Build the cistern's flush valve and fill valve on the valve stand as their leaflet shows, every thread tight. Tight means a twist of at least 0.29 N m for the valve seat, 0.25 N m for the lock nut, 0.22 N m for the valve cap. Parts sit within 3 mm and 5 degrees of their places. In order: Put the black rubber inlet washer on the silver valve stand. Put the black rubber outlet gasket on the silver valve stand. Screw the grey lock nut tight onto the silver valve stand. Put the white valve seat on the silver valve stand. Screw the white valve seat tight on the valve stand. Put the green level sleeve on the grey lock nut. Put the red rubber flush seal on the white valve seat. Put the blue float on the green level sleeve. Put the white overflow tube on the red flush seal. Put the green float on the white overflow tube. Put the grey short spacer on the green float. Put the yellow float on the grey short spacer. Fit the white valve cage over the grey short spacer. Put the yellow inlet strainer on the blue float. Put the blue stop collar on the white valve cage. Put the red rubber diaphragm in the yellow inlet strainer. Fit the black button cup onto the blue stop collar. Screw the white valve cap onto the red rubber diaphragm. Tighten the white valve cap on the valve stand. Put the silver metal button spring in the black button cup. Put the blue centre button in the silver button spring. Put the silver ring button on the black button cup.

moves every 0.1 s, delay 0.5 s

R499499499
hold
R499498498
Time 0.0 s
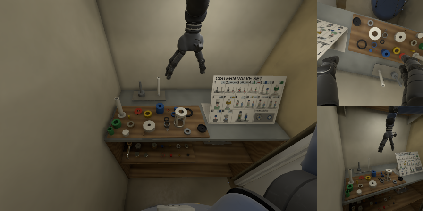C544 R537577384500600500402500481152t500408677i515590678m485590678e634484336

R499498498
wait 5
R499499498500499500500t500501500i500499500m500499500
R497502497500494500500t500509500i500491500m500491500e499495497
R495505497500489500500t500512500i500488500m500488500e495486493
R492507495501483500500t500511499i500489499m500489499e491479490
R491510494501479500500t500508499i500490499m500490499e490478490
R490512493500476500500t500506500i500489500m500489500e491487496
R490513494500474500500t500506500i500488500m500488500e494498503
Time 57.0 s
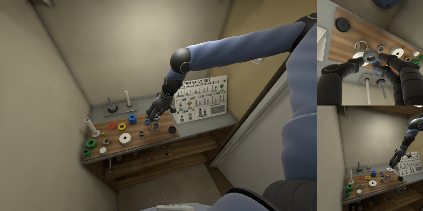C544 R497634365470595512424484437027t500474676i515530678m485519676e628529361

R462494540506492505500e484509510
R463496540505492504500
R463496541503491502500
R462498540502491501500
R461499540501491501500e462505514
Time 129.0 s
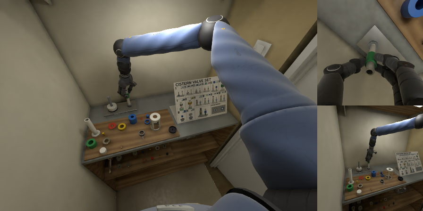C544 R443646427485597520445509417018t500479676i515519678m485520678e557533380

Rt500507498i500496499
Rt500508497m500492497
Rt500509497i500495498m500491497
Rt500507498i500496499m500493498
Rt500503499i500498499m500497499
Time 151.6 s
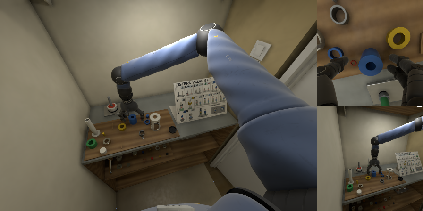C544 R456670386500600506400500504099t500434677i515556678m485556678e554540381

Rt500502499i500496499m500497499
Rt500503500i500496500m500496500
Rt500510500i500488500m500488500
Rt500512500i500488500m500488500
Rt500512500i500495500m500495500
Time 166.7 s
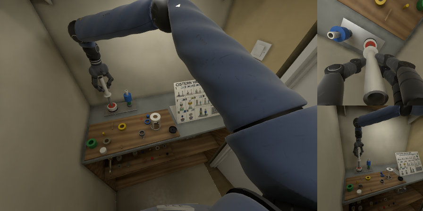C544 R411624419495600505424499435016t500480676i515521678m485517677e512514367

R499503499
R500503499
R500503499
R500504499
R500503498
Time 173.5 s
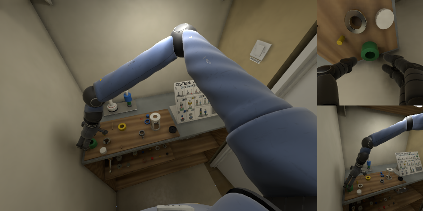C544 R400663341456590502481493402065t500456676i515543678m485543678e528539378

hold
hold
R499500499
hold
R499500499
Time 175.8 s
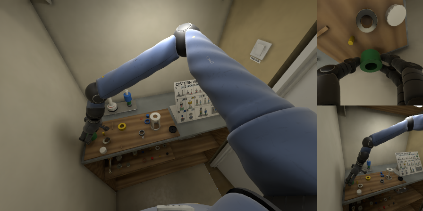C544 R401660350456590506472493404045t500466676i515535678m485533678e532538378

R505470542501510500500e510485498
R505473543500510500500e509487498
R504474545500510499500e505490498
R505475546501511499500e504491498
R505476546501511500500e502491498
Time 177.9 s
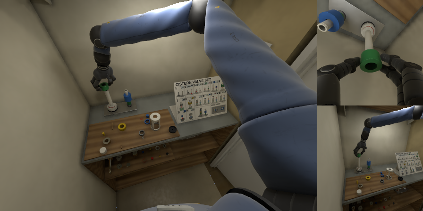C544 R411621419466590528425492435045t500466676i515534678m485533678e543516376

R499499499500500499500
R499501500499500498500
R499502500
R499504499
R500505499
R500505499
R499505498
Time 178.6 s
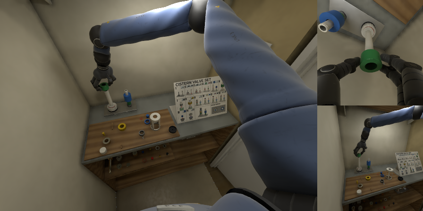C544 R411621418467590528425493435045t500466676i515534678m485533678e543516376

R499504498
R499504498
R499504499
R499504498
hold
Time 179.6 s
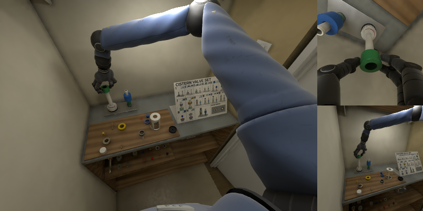C544 R411626419468591527425493435045t500466676i515534678m485533678e542519376

R500532499
R500534499
R500536498501500500500
R499535498e496524504
R498535498e494523503
R498535498e494526503
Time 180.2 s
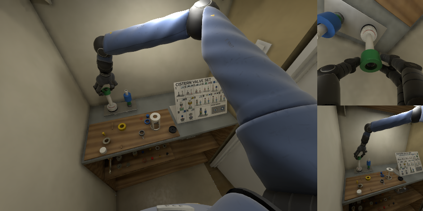C544 R411632419466590529425493435045t500466676i515534678m485533678e542522377

R499531498e496523502
R500523498
R500511499
R500502499
hold
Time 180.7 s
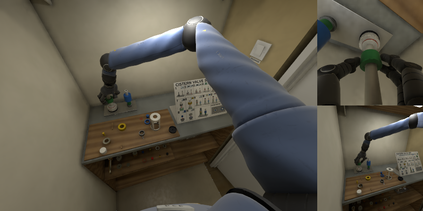C544 R411652419466590529425493435045t500466676i515534678m485533678e540534379

hold
hold
Rt500508498i500494499m500495499
Rt500503500i500498500m500498500
Rt500499500i500501500m500501500
Rt500498500i500502500m500502500
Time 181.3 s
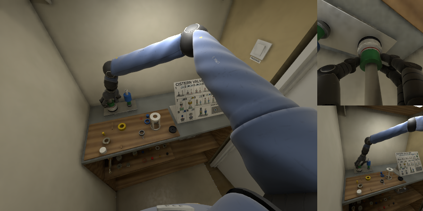C544 R411660418466589529425493435045t500466676i515534678m485533678e539540380

Rt500497500i500503500m500503500
Rt500496500i500504500m500504500
Rt500493500i500505500m500506500
hold
Rm500504500
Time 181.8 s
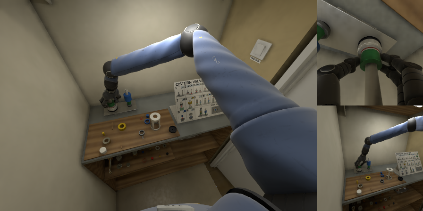C544 R411660418466589529425493435048t500465677i515536678m485534678e539540380

Rt500499500
R500498498
R501491496500501500500
R504484493499502500500
R510482485498505499500
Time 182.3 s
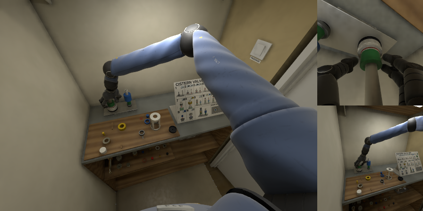C544 R411660418466589529425493435061t500457677i515541678m485541678e539540380

R516485477497508498500
R522492468496510498500e509491500
R528499462496512498500
R532503458495514498500
R533505456495514497500e510500501
R534506456494514497500e509501501
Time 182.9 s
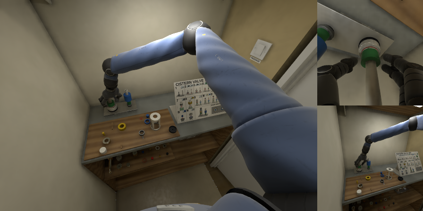C544 R413655415468590529422492438062t500457677i515541678m485542678e542537380

R534506456494514497500e508502501
R536506458494515496500e509503501
R538506461495515496500e510503501
R542508465495514496500e514504501
R544509470494514496500e517504501
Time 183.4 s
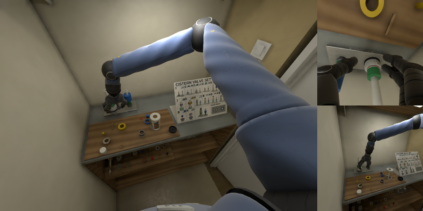C544 R429655396476593529410490457062t500457677i515541678m485542678e549534380

R545510473494514495500e518505501
R544510476495514496500e515494499
R539510479495512497500e512486497
R532509482496510498500e514491498
R522508487497507499500
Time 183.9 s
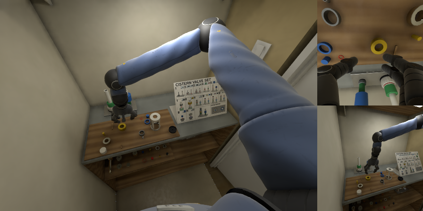C544 R449659375487596525402491482062t500457677i515541678m485542678e555535381

R513506492498504500500
R506503496
hold
hold
hold
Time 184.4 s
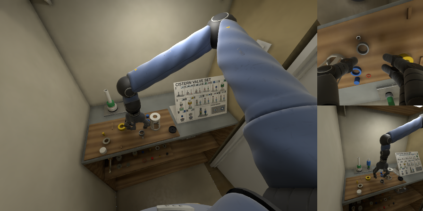C544 R471664363497598519400495506062t500457677i515541678m485542678e563531380

R500506500t500505500i500495500m500495500
R501513500
R500516500t500505500i500494500m500495500
R499513500i500498500m500498500
R499507499t500506499i500496499m500496499
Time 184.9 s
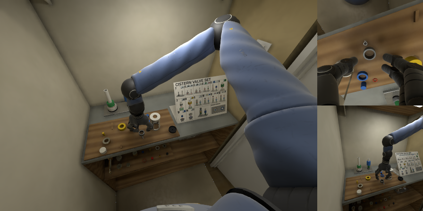C544 R474666361497598517401495509062t500457677i515541678m485542678e566533380

Rt500502500i500498500m500498500
Ri500499500
Rt500498500i500501500
Rt500504500i500496500m500496500
Rt500512500i500488500m500488500
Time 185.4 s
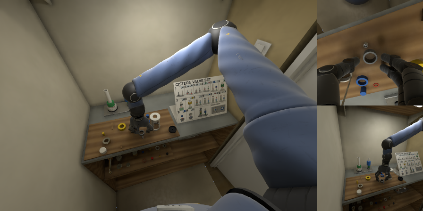C544 R474672362497599517401496509052t500462677i515536678m485537678e566538381

Ri500488500m500488500
Rt500507500i500493500m500493500
R499499499t500502499i500498499m500500499
Rt500505497i500495497m500499498
Rt500508496i500493497m500497498
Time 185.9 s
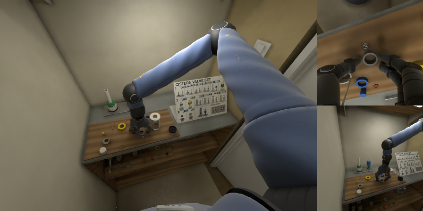C544 R475673362497598517401496509044t500467676i515533678m485533678e566538381

hold
R499497499i500490498m500496500
R496489501500499500500t500506499
R491480504500498499500e499485499
R484473508500495499500t500507499i500489497e495480498
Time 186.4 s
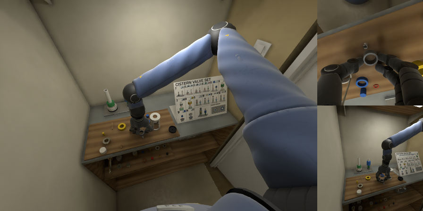C544 R474673362497598517401495509029t500474676i515527678m485524677e566538381

R477469512500493500500e494479497
R472467515500492500500e493479497
R468465518500491500500t500508498i500488497m500498500e488479496
R467464520500490500500e488481496
R467464523500489500500e487480495
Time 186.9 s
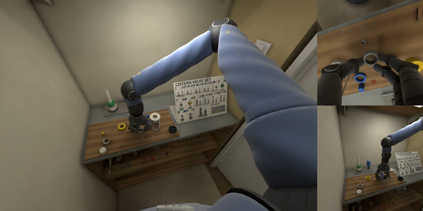C544 R472668363497599517400496507026t500475676i515528678m485519676e565536380

R467465524500489500500
R466468525500490500500
R466472527501490501500
R466476530501490501500
R466477533501490500500e479491496
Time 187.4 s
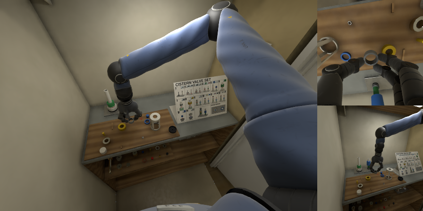C544 R457650373494599516401496490025t500475676i515528678m485519677e559524379

R465478534500490500500e474491495
R464479534500490500500e472494495
R465479533501490501500e470494494
R465479533501490501500
R466479534501490501500
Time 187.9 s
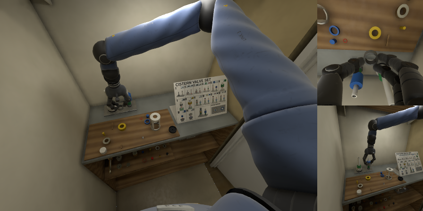C544 R439635388491599514404496471025t500475676i515528678m485518677e550516376

R468483532501491500500
R472488528502492500500
R478495521502493501500
R486500514501495501500
R493503507
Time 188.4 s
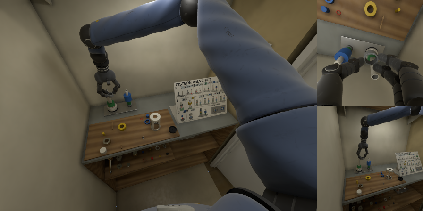C544 R421625407489599511411495454025t500475676i515528678m485518677e535510373

R496503502501499500500
hold
hold
hold
R500500499499500500500
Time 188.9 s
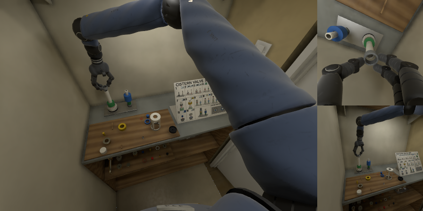C544 R410621420487599510418495443025t500475676i515528678m485518677e521511370

R500502500497500501500
R500504500497500501500
R500504500
R499505498
R499505498e493505500
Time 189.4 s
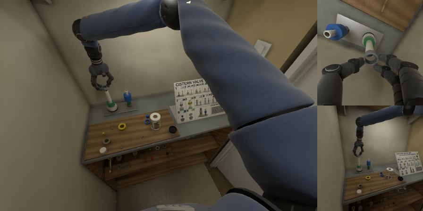C544 R409622420487599511418496443025t500475676i515528678m485518677e519512369

R499505498e493503499
R499504498e495504500
R500503498e496505501
Re496506501
hold
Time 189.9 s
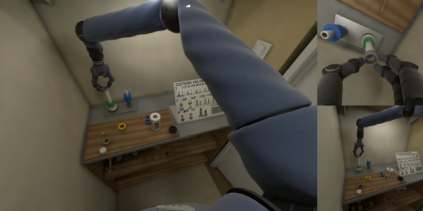C544 R409625420486599508418493443025t500475676i515528678m485518677e520515370

hold
hold
R500510499
R500522499
R499531499
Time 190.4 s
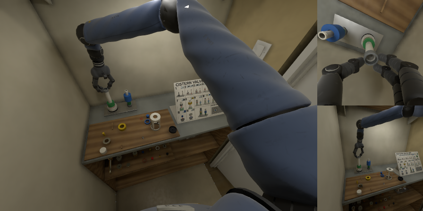C544 R409627420486599508418493443025t500475676i515527678m485518677e519515370

R498532500500500500500
R499535499
R499534499
R499529498
R499521498
R500511498
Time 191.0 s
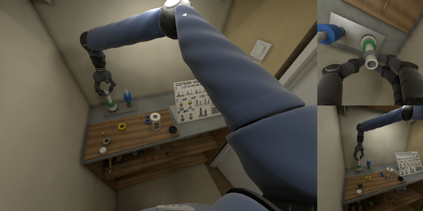C544 R409637421486599507418493443025t500475676i515528678m485518677e519520372

hold
hold
hold
Rt500504499i500494499
Rt500501500i500499500m500500501
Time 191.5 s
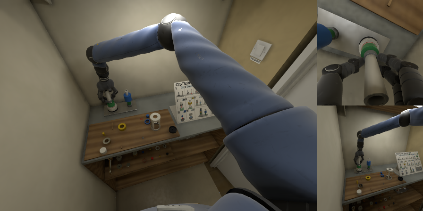C544 R409652420486599507418493443025t500475676i515527678m485518677e517531373

Rt500499500i500501500m500502500
Rt500497500i500503500m500503500
Rt500496500i500504500m500505500
Rt500492499i500507499m500511500
Rt500485500i500514499m500519501
Rt500486500i500511499m500519501
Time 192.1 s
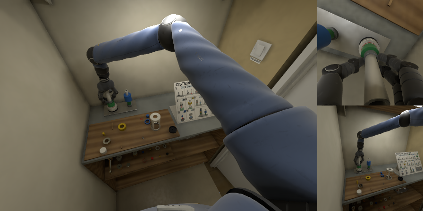C544 R409653420486599508418493443026t500475677i515528679m485518677e517532374

hold
Ri500502500
hold
hold
R500496497500501499500e496498498
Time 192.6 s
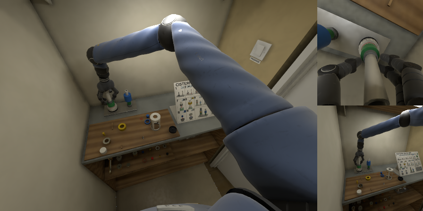C544 R409653420486599507418493443046t500465676i515537678m485530677e517532374

R502492494500502499500e499494498
R506490488500504499500
R512493480500505499500
R517499472500506500500
R521505466500507500500
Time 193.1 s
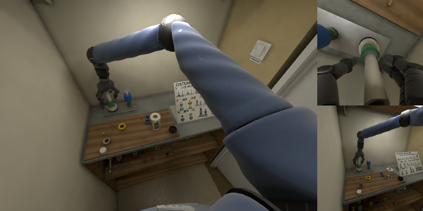C544 R409653420486599507418493443065t500456677i515543678m485543678e517532374

R524509463500507499500e521503506
R523512460500507498500e518504505
R522514458500507498500e516508505
R523516457500507499500e516510505
R524515458499507499500e515508504
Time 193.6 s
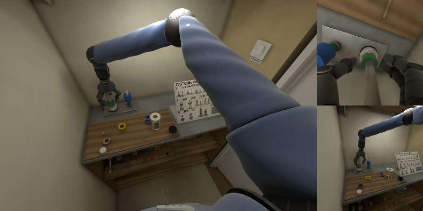C544 R415650411488599509413494450065t500456677i515543678m485543678e524528375

R525514461499507499500
R521514466500506499500
R517514471500506499500
R512512479499505499500
R507508487499503499500
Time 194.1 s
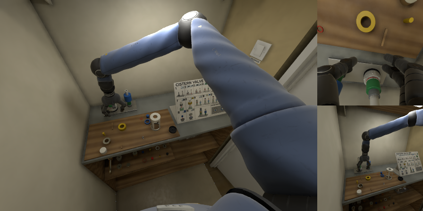C544 R428658390491599512408496462065t500456677i515543678m485543678e535530378

R503504492
R501501496500500499500
hold
hold
R499506499e497503500
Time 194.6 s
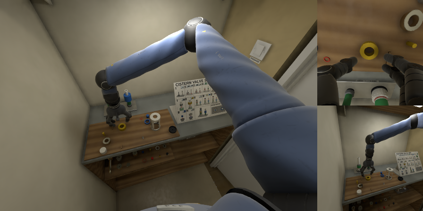C544 R438665375493599512404496472065t500456677i515543678m485543678e540535379

R500513498
R500516498
R500514499
R499507499
R499501499
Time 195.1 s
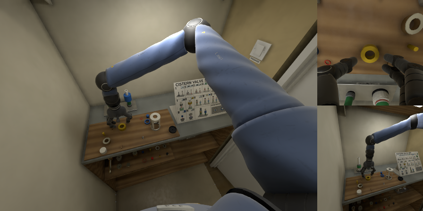C544 R438666374494599512404497473065t500456677i515543678m485543678e540535380

hold
hold
Rt500508500i500492500m500492500
Rt500512500i500488500m500488500
Rt500512500i500488500m500488500
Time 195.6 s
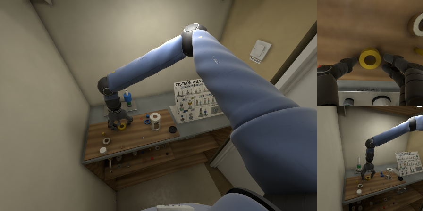C544 R438673374494599512404497473065t500456677i515543678m485543678e539540380

Rt500501500i500499500m500499500
Rt500503499i500497499m500500499
Rt500507498i500494498m500498499
Rt500509497i500492498m500495498
Rt500508498m500496499
Rt500509498i500489498m500495499
Rm500496500
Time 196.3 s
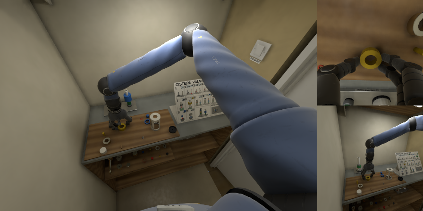C544 R438673374494599512404497473048t500464677i515536679m485533678e539540380

R498494500
R496485503500499500500
R493475508500497500500
R488468515500496500500e498480497
R485463521500495500500e494476495
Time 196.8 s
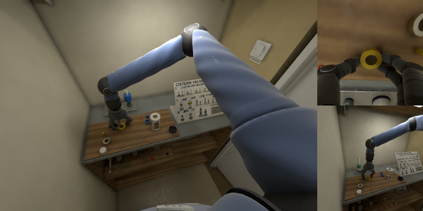C544 R439673374494599512404497473044t500467676i515536678m485529677e539540380

R482459525500493500500
R482458526500493500500
R482457528500493500500
R481459528500493500500e488478493
R479461528501493500500e485478492
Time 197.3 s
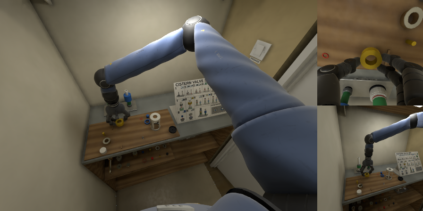C544 R435662379493599512405497468044t500466676i515536678m485529677e539534379

R479461529501493500500
R480462529501493500500
R480462530501493500500
R479462530500493500500
R480467528500493500500e474487489
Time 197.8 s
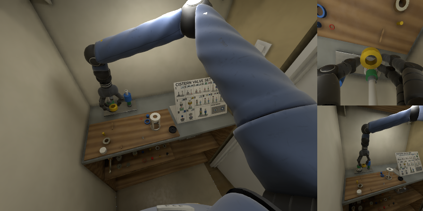C544 R425641394491599510410497456044t500466676i515536678m485529677e535520376

R481474527501493500500
R485486521501494500500
R490499515501497500500
R494509508501498500500
R497512503
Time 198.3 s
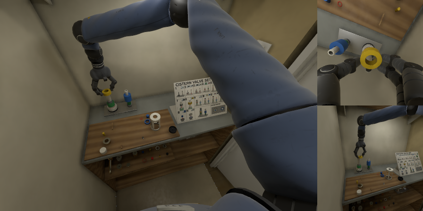C544 R415621410490599509417497445044t500466676i515536678m485529677e526511371

R499508500
R499503498
R499500498
hold
hold
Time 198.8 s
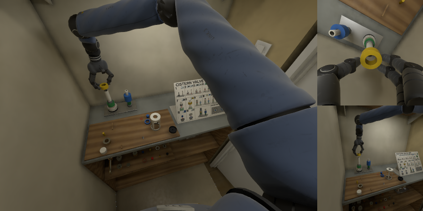C544 R409619420490599508422497438044t500466676i515536678m485529677e517510368

R500500500
R500501501499500501500
R500502501498500501500
R500503500
R500504499
R499504499
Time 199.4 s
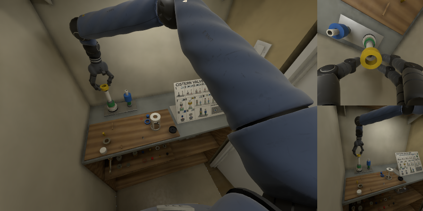C544 R409621420490599509421497438044t500466676i515536678m485529677e517511368

R499503499
R499504498
R499504498
R499504499
R499504499
